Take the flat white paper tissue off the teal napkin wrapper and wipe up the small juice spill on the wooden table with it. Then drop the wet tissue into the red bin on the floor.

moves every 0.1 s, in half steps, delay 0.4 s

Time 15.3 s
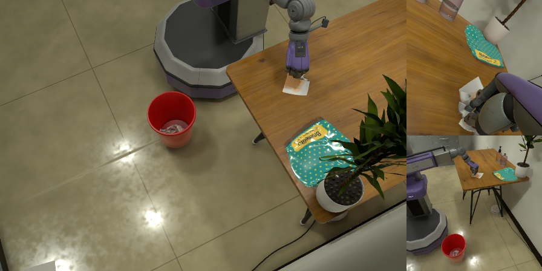C567 R577784430500600501503501400000t516540623i524549620m506549624r492529564l483531556e558736478

R533500476
R549500499
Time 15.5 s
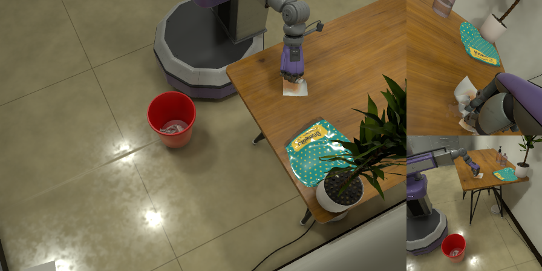C567 R572784426500600501503501400000t516540623i524549619m506549624r492529564l483531556e554736474

R553500519
R551500534
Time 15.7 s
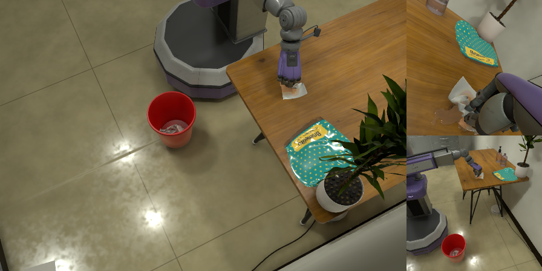C567 R570784421500600501503501400000t515540623i524549619m506549624r492529564l483531556e553736470

R546500539
R541500545
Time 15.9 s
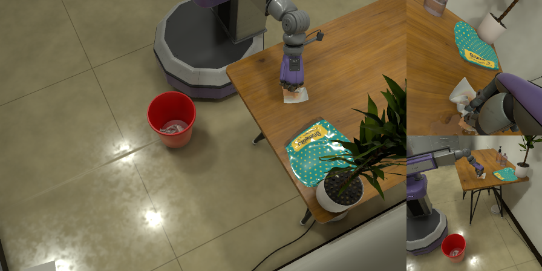C567 R573784418500600501503501400000t515540623i524549620m506549624r492529564l483531556e556736466

R540500547
R530500550
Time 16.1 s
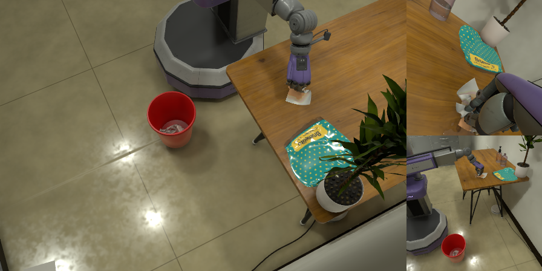C567 R579784419499600501503501400000t515540623i524549620m506549624r492529564l483531556e561736467

R517500555
R498500554
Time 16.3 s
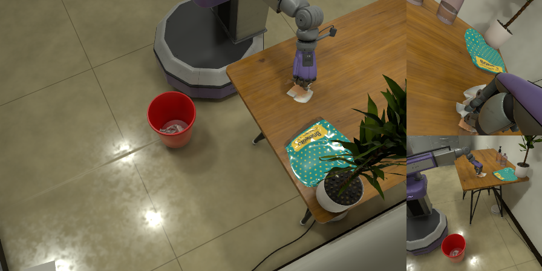C567 R584784423499600500503501400000t516540623i524549620m506549624r492529564l483531556e565736471

R476500548
R457500533
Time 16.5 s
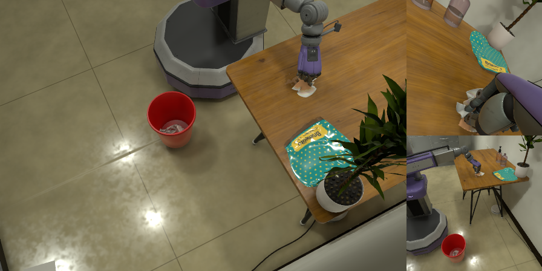C567 R588784428499600500503500400000t516540623i524549620m506549624r492529564l483531556e569736475

R446500515
R445500494
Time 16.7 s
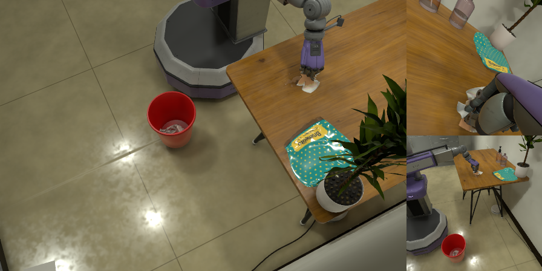C567 R590784433499600500503500400000t516540623i524549620m506549624r492529564l483531556e570736480

R446500477
R451500466
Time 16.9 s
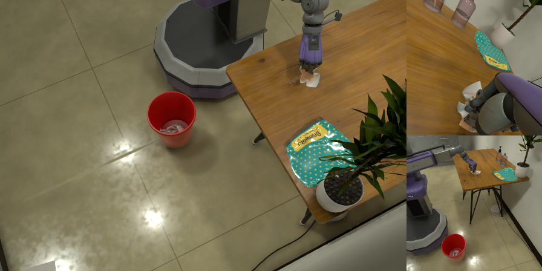C567 R588784438500600500503500400000t516540623i524549620m506549624r492529564l483531556e568737485

R454500461
R459500457
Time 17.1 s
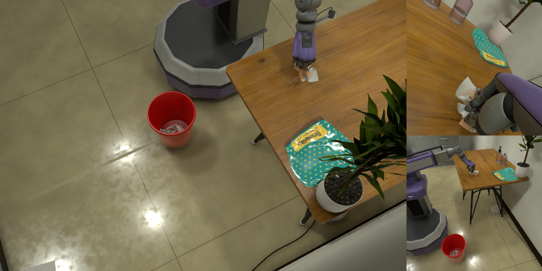C567 R583784440500600500503500400000t516540623i524549620m506549624r492529564l483531556e563737487

R466500453
R482500451
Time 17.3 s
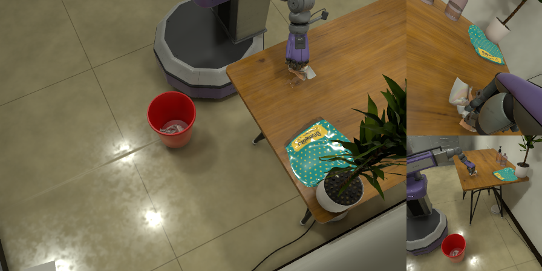C567 R577784438500600501503501400000t516540623i524549619m506549624r492529564l483531556e558737485

R503500451
R526500466
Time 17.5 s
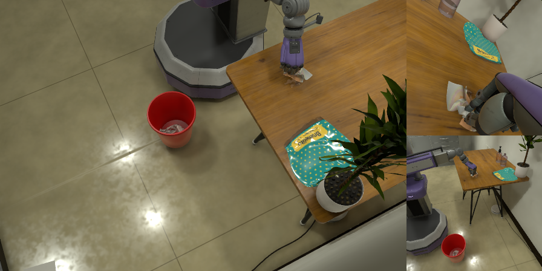C567 R573784433500600501503501400000t516540623i524549619m506549624r492529564l483531556e554737482

R543500490
R552500515
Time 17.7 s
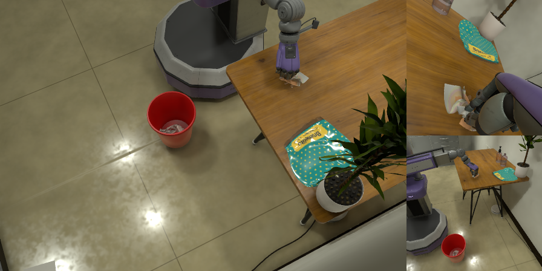C567 R569784428500600501503501400000t516540623i524549619m506549624r492529564l483531556e552736477

R550500532
R548500539
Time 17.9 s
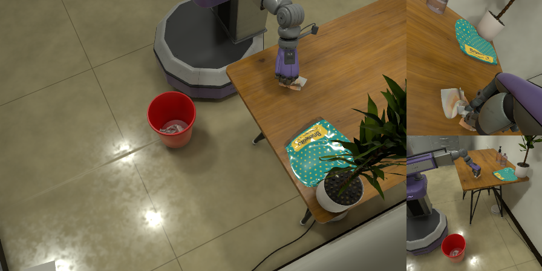C567 R569784423500600501503501400000t515540623i524549619m506549624r492529564l483531556e552736472

R545500542
R537500546
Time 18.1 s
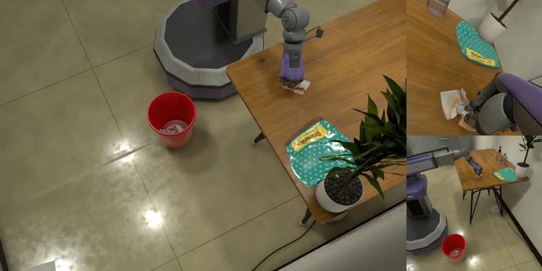C567 R574784421500600501503501400000t515540623i524549620m506549624r492529564l483531556e556736470

R526500551
R505500540
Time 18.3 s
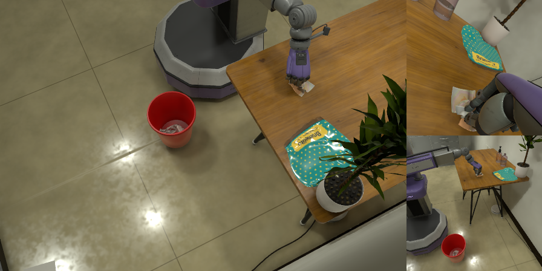C567 R579784424499600501503501400000t516540623i524549620m506549624r492529564l483531556e561736473

R477500515
R458500489
